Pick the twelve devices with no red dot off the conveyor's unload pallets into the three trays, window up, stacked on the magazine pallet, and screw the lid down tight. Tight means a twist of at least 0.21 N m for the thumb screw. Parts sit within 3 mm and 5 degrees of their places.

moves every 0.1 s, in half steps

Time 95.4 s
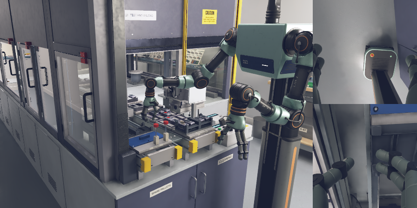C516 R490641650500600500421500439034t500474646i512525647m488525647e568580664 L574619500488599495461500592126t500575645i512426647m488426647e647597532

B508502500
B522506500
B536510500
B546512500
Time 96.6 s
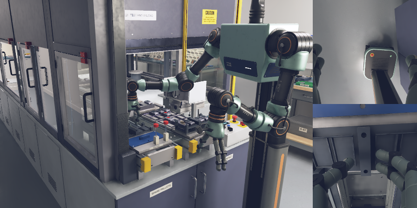C516 R464641630500600500421500439034t500474646i512525647m488525647e543580645 L549619481488599494461500592126t500575645i512426647m488426647e621597512

hold
hold
hold
hold
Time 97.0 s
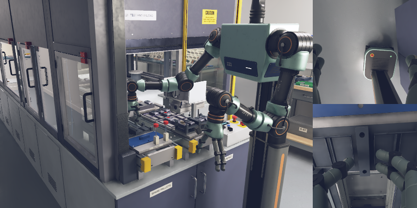C516 R463642629500600500421500439034t500474646i512525647m488525647e542580644 L547620480488599495460500592126t500575645i512426647m488426647e620596512

hold
R507494504
hold
R500504498
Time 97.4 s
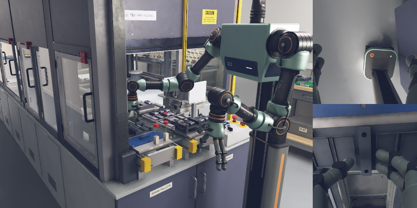C516 R464641630500600500421500439034t500474646i512525647m488525647e542580645 L549619481488599494461500592126t500575645i512426647m488426647e621597512

R500520498
R502532500
R502536502500498500500
R504532501
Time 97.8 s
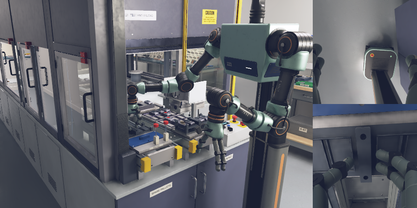C516 R463647630500600500421500439034t500474646i512525647m488525647e542581643 L548619480488599495461500592126t500575645i512426647m488426647e621597512

R504516501
hold
hold
Rt500503500i500497500m500498500
Rt500511500i500489500m500489500
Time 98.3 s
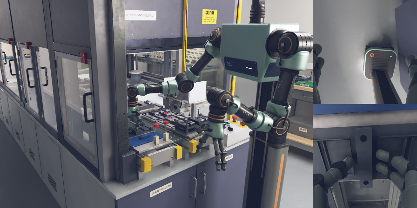C516 R463650630500600500421500438033t500475646i512525647m488525647e542581642 L548619481488599495461500592126t500575645i512426647m488426647e621597512

Rt500511500i500488500m500488500
Rt500505498i500496499m500496499
Rt500511495i500492497m500492497
Rt500519491i500486494m500487494
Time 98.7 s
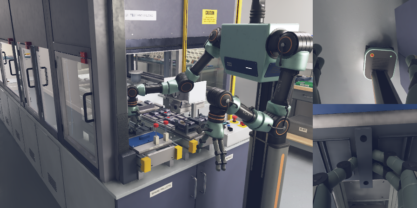C516 R463650630500600500421500438018t500483645i512517646m488517646e542581642 L548619481488599494461500592126t500575645i512426647m488426647e621597512

Rt500520491i500485494m500485494
R502482498t500520491i500484494m500485494
R502462498
R502436500
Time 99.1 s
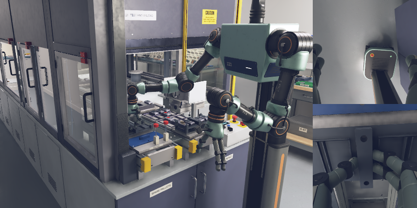C516 R463645630500600500421500438016t500484645i512517646m488517646e542581643 L548619481488599494461500592126t500575645i512426647m488426647e621597512

R502418500
R502422498
R502436498
R504462499
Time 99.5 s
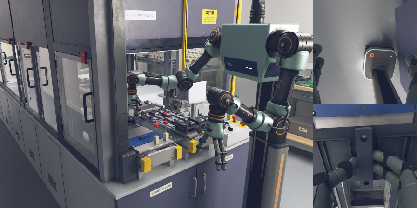C516 R463631630500600500421500438016t500484645i512517646m488517646e541579647 L548619481488599494461500592126t500575645i512426647m488426647e621597512

hold
hold
R502498498
hold
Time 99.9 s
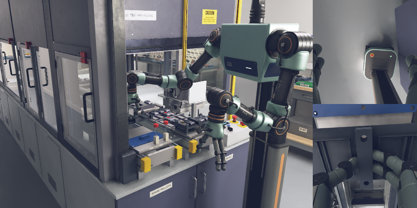C516 R463630630500600500421500438016t500484645i512517646m488517646e541578648 L548619481488599494461500592126t500575645i512426647m488426647e621597512

B494498500
B482494500
B467490500
B454486500
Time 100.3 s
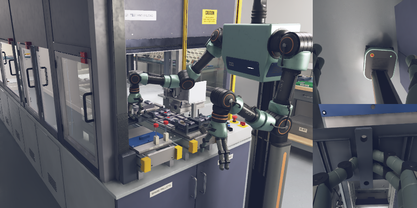C516 R470631635501600501421501438016t500484645i512517646m488517646e547578653 L554620486489599495461500592126t500575645i512426647m488426647e626597517

B446483500
B445482501
B449484501
B458487500
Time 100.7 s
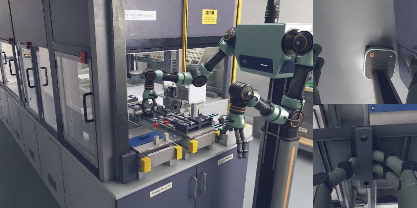C516 R490630652500600500421499438016t500484645i512517646m488517646e565578668 L575618503488599494460501592126t500575645i512426647m488426647e645597532

B471491500
B486495500
hold
hold
